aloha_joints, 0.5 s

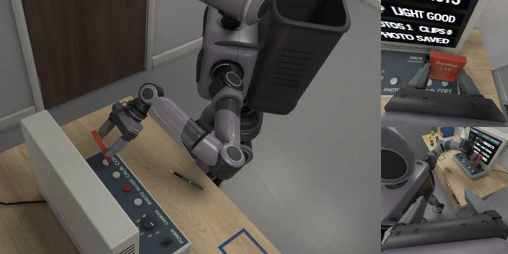R joints 101 26 -45 88 -43 92 -33, 317 -41 405, -34 75 -57, 87 48 10, 94. L joints 114 98 -94 129 -124 89 65, 390 513 172, 57 46 -68, 63 -78 -1, 65. Torso joints 354. Camera 154 1294 1153, -1 -68 -74, -99 -11 11
[1.991, 1.707, -1.639, 2.251, -2.163, 1.560, 1.129, 0.69, 1.771, 0.450, -0.789, 1.540, -0.754, 1.598, -0.571, 1.00, 0.354]

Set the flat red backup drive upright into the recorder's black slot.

[1.979, 1.734, -1.819, 2.169, -2.542, 1.372, 1.246, 0.59, 1.771, 0.451, -0.789, 1.542, -0.755, 1.598, -0.571, 1.00, 0.354]
